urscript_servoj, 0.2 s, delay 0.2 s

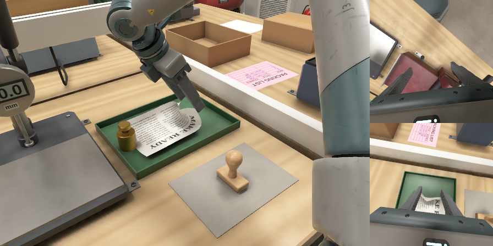R joints -1 134 -26 106 -72 80 136, 314 -708 65, -35 -36 -87, -72 69 0, 62. L joints 124 -19 -121 15 139 -111 34, 678 -79 245, 0 0 -100, 0 100 0, 128. Torso joints 519. Camera 214 -121 409, 16 -81 -57, -98 -17 -3
servoj([-0.0119, 2.3423, -0.4505, 1.8540, -1.2510, 1.3959, 2.3811]) # right
rq_move(131) # right
servoj([2.1640, -0.3259, -2.1156, 0.2630, 2.4196, -1.9384, 0.5919]) # left
rq_move(0) # left
set_torso([0.519])

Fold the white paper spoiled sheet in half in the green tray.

servoj([-0.0599, 2.3509, -0.3744, 1.8542, -1.2211, 1.4173, 2.4165]) # right
servoj([2.1615, -0.3267, -2.0982, 0.2569, 2.4021, -1.9437, 0.5916]) # left
